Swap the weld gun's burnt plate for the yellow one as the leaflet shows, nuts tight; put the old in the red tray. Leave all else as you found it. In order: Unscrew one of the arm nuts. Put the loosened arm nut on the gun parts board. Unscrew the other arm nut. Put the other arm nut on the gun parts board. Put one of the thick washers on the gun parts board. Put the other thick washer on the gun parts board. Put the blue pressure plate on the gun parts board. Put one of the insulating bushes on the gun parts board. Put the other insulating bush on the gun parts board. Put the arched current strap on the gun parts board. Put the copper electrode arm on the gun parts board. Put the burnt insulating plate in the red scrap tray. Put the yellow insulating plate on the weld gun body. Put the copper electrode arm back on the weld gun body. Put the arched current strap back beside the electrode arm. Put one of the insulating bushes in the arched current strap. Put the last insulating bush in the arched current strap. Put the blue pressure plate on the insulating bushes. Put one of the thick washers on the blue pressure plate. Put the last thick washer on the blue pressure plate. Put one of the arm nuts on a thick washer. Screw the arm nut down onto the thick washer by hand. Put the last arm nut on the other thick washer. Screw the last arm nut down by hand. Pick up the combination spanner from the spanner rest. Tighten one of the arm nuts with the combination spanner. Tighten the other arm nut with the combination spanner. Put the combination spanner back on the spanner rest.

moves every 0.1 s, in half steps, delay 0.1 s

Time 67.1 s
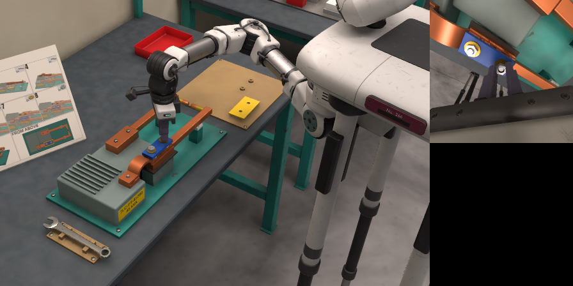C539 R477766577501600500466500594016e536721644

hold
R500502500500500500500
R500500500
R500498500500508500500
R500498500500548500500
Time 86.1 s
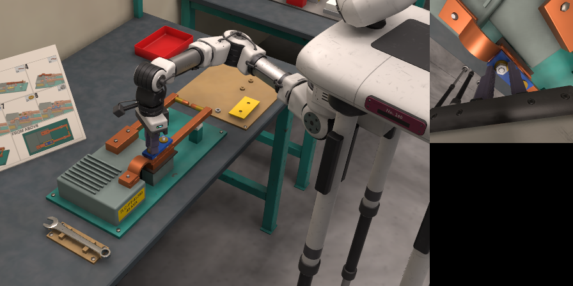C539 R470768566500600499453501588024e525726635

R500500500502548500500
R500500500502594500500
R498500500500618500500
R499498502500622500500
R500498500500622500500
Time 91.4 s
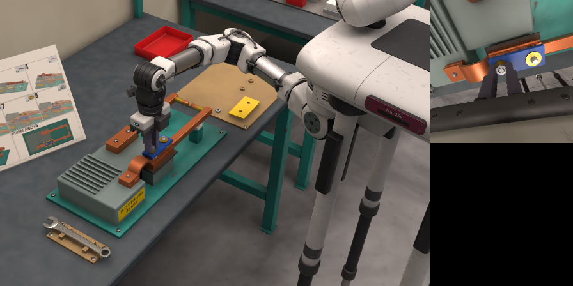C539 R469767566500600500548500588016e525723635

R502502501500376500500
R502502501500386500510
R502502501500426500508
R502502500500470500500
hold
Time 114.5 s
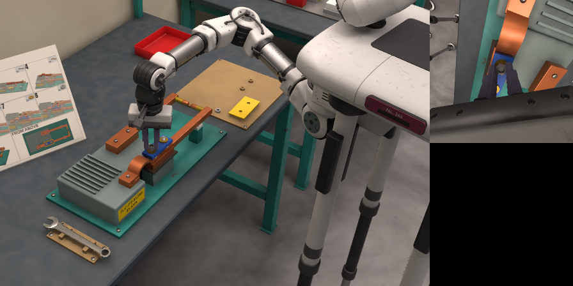C539 R469766566500600500400500499016e529707634

R500500500500382502500
R500500500500378502500
R500500500500378500500
R500500500498378500500
R500500500498378500500
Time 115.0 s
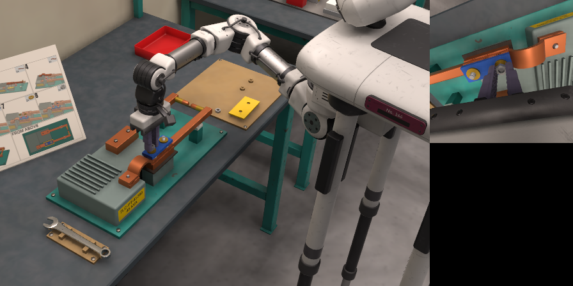C539 R469766566500600500450500413016e527713635

R500500500500378500500
R500502500500376502500e492534502
R500502500498376500500
R502502500500378500500
R502502500500378500500e498510500
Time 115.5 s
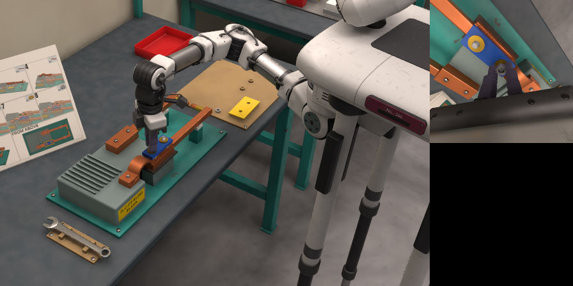C539 R469766566500600500554500416016e525721635

R501502498500378500500e502490500
R502502500498378500500
R502502500498376500500
R502502500500376500500
R501502498500378500500e502488500
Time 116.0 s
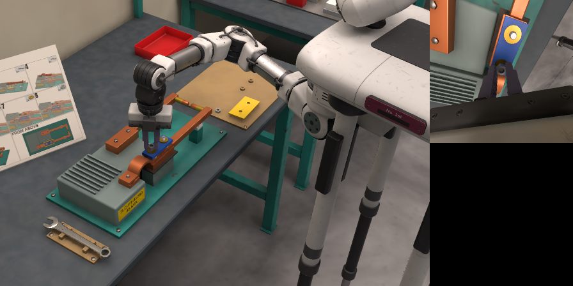C539 R469766566500600500600500509016e525722635

R501502498500378500500
R502502500500378500500
R502502500500376500500e498512500
R502502500500376500500e504486501
R502502500500378500500
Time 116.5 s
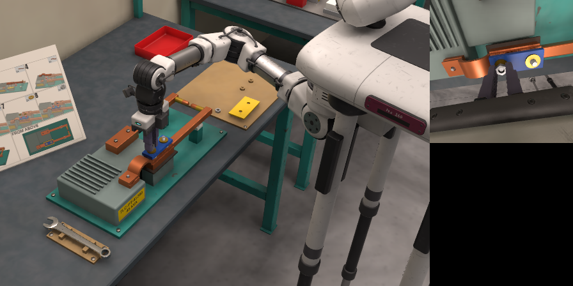C539 R469766566500600500538500593016e525722635

R502502500500378500500
R502502500498386500510
R502502500500426500508
R502502500500470500500
hold
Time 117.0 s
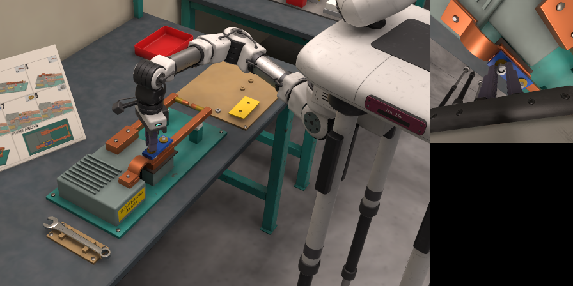C539 R469766566500600500454500589017e525723635

hold
hold
hold
hold
R500500500500538500500
R500500500500578500500
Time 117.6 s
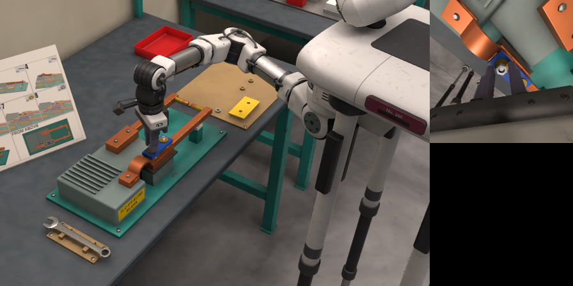C539 R470766565500600500455500589024e525724635

R500498500500596500500
R500500500500598498500
R500500500500598498500
R500500500500592500476
R500500500500558500500
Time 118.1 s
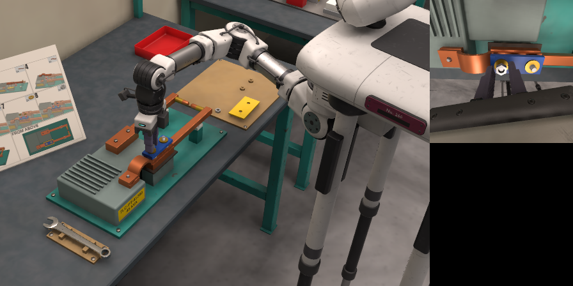C539 R470766566500600500537500593024e526719635

R500500500500524500500
hold
R500500500
hold
R500500500500492500500
R500500500500452500500
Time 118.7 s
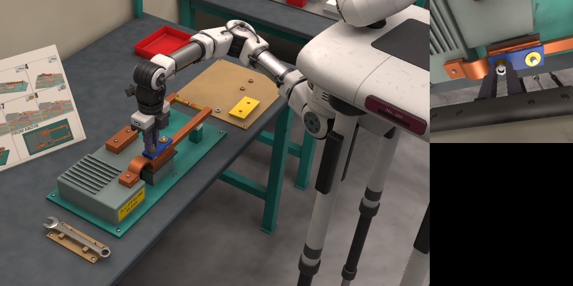C539 R470766565500600500553500585016e526717635

R500498500500418500500
R500498500500434500500
R500500500500472500500
hold
hold
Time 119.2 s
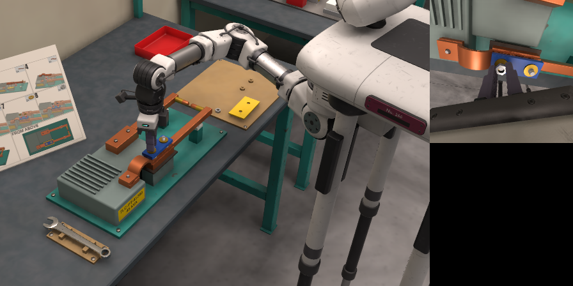C539 R469766565500600500514500599016e525720635

R500492500
R503482503
R511474520500506500500
R522474540500510500500
R537484567500516500500
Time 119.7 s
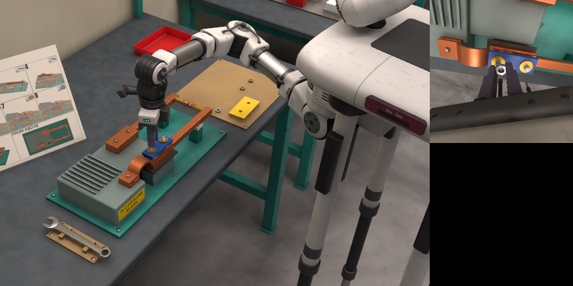C539 R471762568500600500516500599016e527718636

R547496587500520500500
R554504598500524498500
R554506598500524498500e601488552
R552506599500524500500e609472544
R552504599502524500500
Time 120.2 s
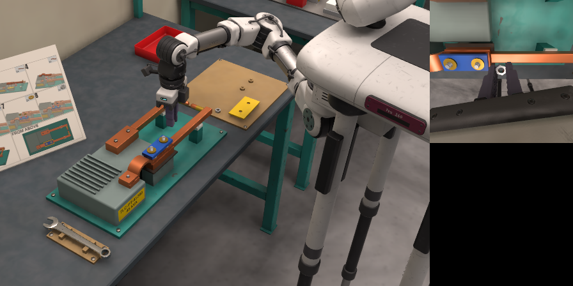C539 R483762591500600499535501594016e547718649

R554506598501524498500
R552506597500522498500
R552506599500522500500
R554504598500524500500
R554504598502524500500
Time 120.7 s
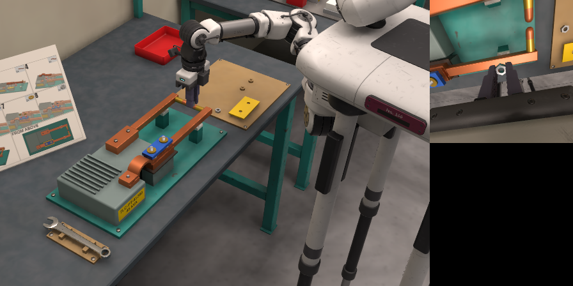C539 R497763616500600499553501585016e574718657

R554506596502524500500
R552506597500524500500
R552506599500522500500
R554510598500524498500
R553520594501526498500
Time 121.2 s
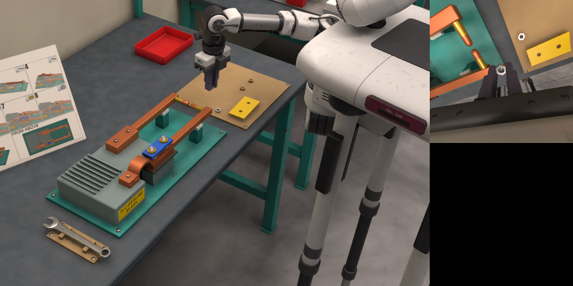C539 R511764641500600499570501572016e597721657

R547544584502528500500
R537566571502530500500
R527588551502530500500
R515598529500528500500
R507596511500522500500
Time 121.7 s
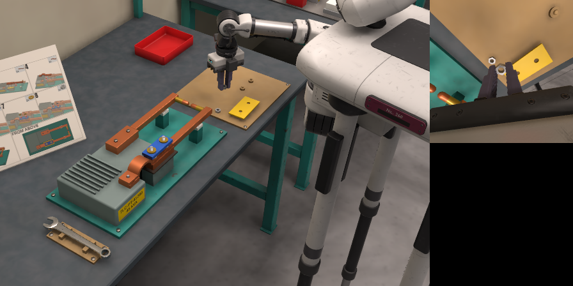C539 R521780659500600500586500551016e610729656

R503580503502518500500
R502556501
R500534500
R500520500
R500516500
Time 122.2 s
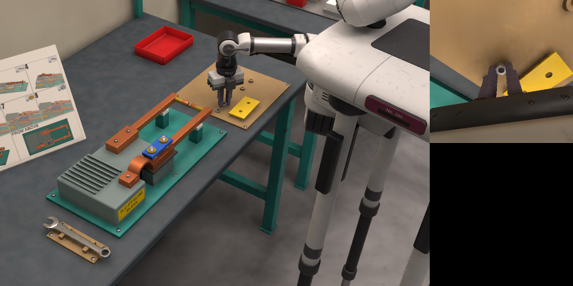C539 R521796659500600500591500542016e611737655

hold
hold
R500506500500500500512
hold
hold
hold
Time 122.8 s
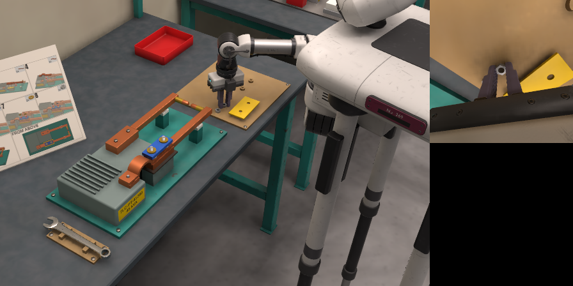C539 R521797659500600500591500542018e612738655

hold
hold
R500502500
R500492500
R500474500500502500508
R500438498500510500500
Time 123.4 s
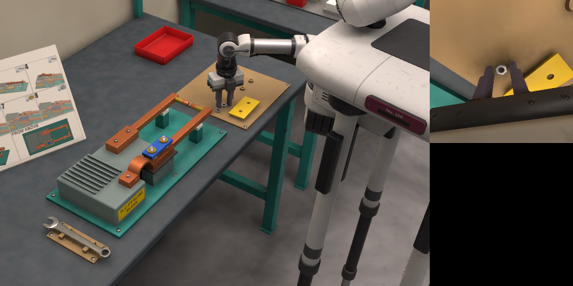C539 R521796659500600500591500542028e612738655

R500410498500518500500
R496396493500524500500
R490396484498528500500
R479404464498532500500
R468420442500534500500
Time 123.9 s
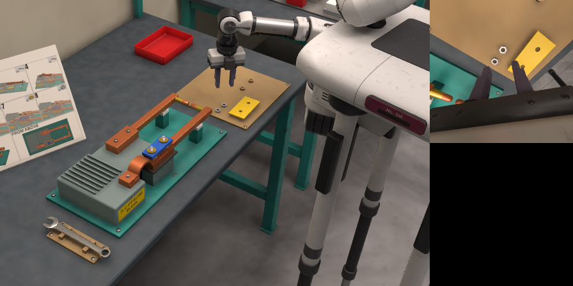C539 R520773657500600500597500524036e610726655

R457448422500532498500
R452472409500530498500
R448488403498526500500
R448496403500526500500
R448500401500526500500
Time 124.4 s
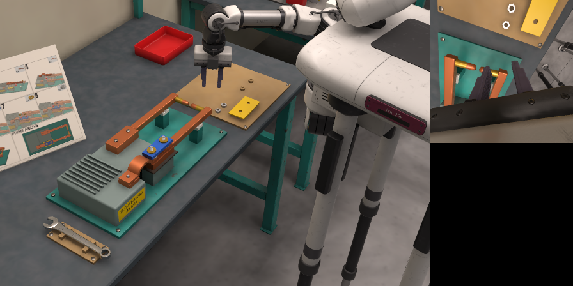C539 R509763636500600500600500497036e597715656

R448500401500526500500
R448500401498524500500
R448500403498524500500
R448500403498526500500
R448500403500526500500
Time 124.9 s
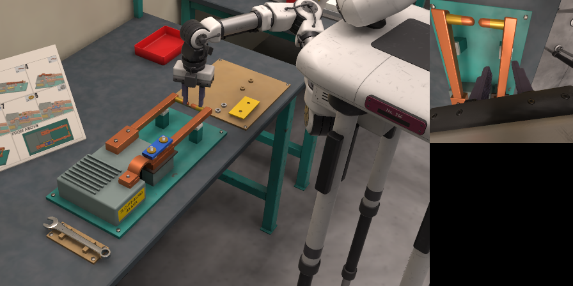C539 R495763611501600500597499475036e576708655

R446500402500526502500
R448500401500524502500e406490467
R448498403498524500500e400518468
R452500409498524500500e405520465
R461500429498520500500e431506467
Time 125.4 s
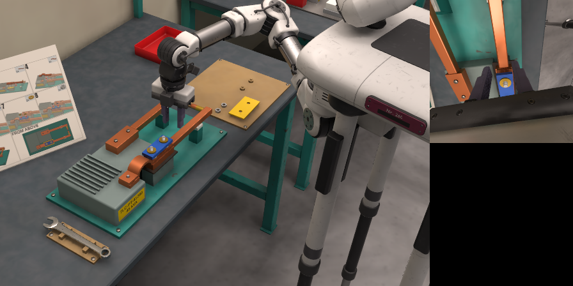C539 R482763586501600500589499454036e551705647

R476500450500512502500e457496473
R488500476500506502500
R496500493
hold
hold
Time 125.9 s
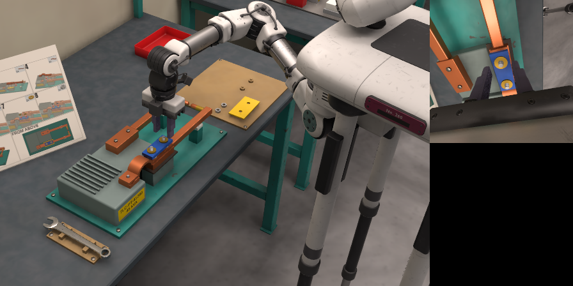C539 R477763577500600500584500446036e540706641

R500512500
R498526500
R500532500
R500528500
R500518502
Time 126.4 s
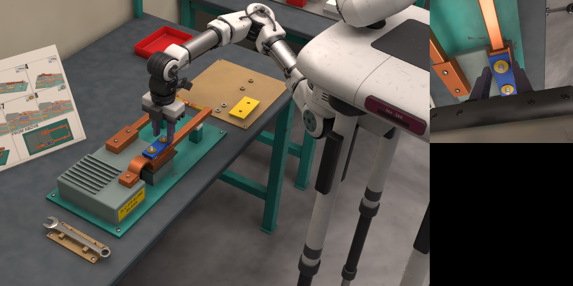C539 R477767577500600500585500447036e540707642

hold
hold
R500500500500500500464
hold
hold
hold
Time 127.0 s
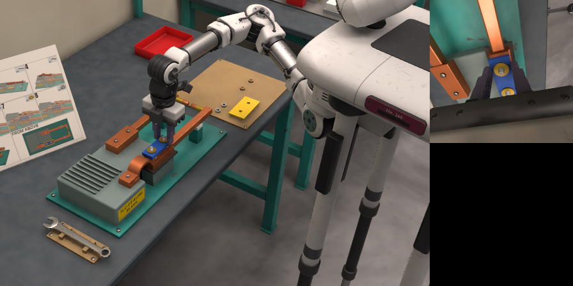C539 R477769577500600500585500447026e540708642

R500498500
R500492500
R500484500
R500476500
R503472503
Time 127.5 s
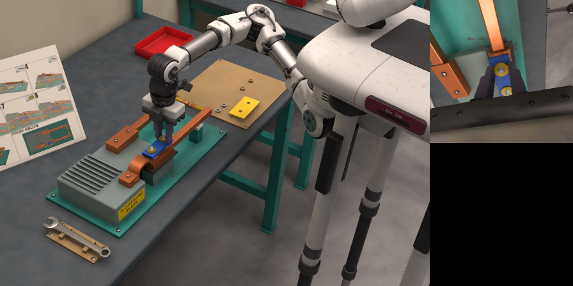C539 R477767577500600500585500447025e540708642

R511470522
R523472544
R539484571
R550498591500500498500
R555506602
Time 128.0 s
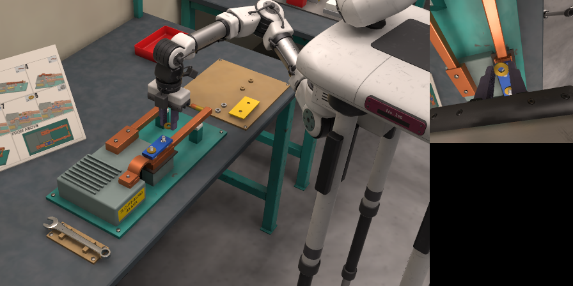C539 R481761586500600500585500447025e549706646

R555506602
R555506602
R555506602
R555508602
R555506602
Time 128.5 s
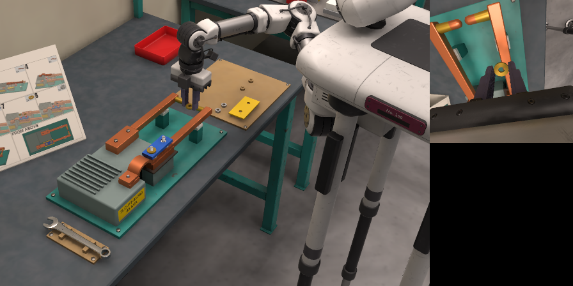C539 R496762612500600499585500447025e575711655

R555506602
R553506603
R555506602
R555506602
R555510600
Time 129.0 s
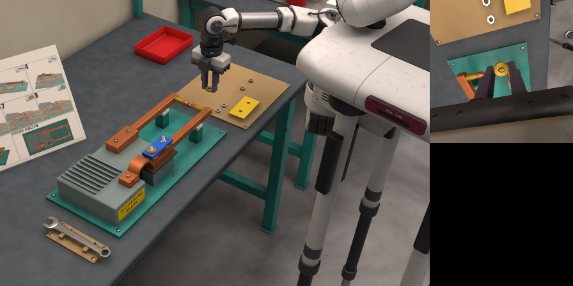C539 R510764638500600499585499447025e597716656

R552518599
R548540591502500500500
R543564578
R531588554
R518600533
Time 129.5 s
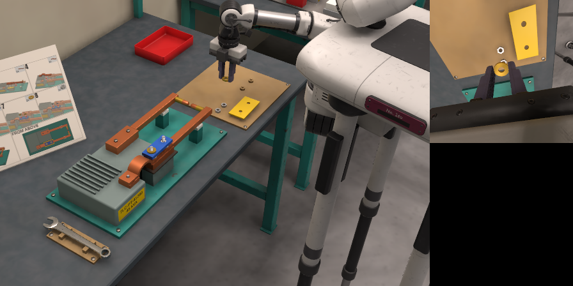C539 R523772661500600499585499447025e612723654

R508598515
R503586505
R500560500
R500536498
R500520500
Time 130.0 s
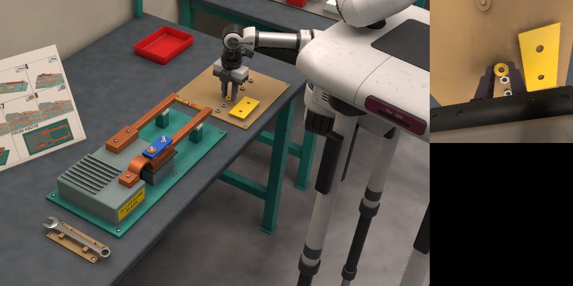C539 R525794666500600499585499447025e615735654

R500516500
hold
hold
R500506500500500500511
hold
hold
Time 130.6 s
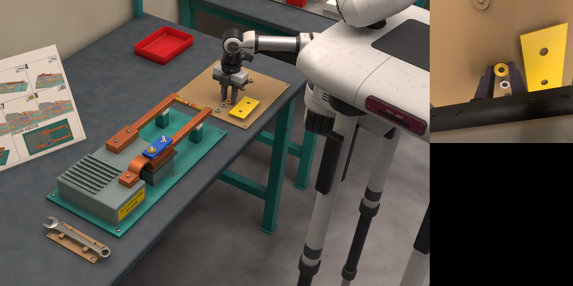C539 R525797666500600500585500447025e615736654

hold
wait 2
R500504500
R500494500
R498480500
R498446499
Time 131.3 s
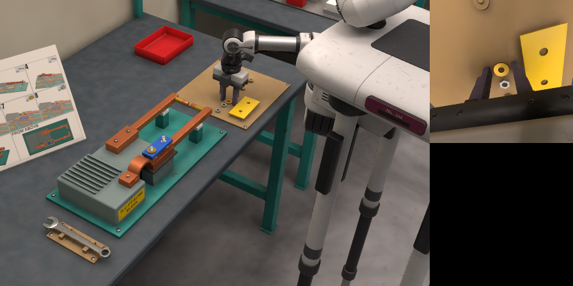C539 R525797666500600500585500447036e615736654

R498414499
R497396495
R493394487e492456500
R482402467e478454501
R471416447e470456503
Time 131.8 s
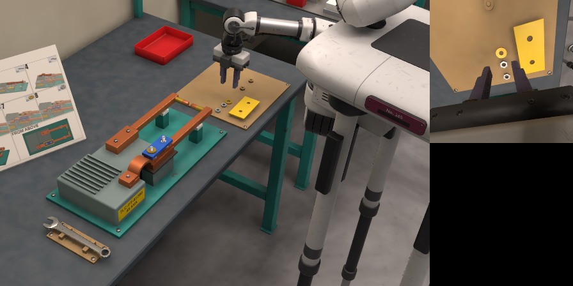C539 R525776665500600500585500447036e614726654

R460442425
R451464413
R447486406
R446496404
R448500403
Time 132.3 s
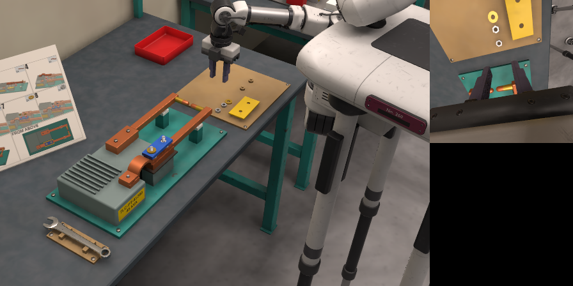C539 R514762646500600500585500447036e603717656

R448500401498500500500
R446500402
R446500404
R446500404
R446500404
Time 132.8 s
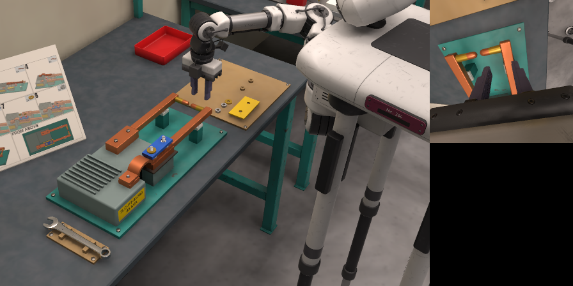C539 R501762621500600500585500447036e583712656

R446500404
R446500404
R448500401
R448500401
R446500404
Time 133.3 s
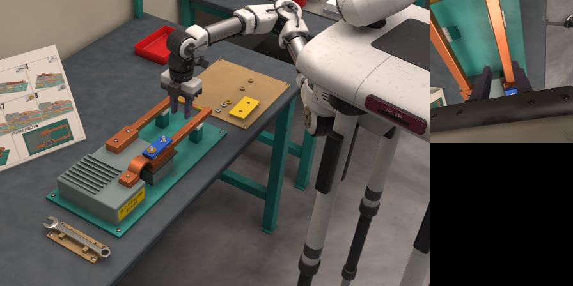C539 R487762596500600500585500447036e559707651

R446498404
R448498403
R452500409
R461500429
R472500453
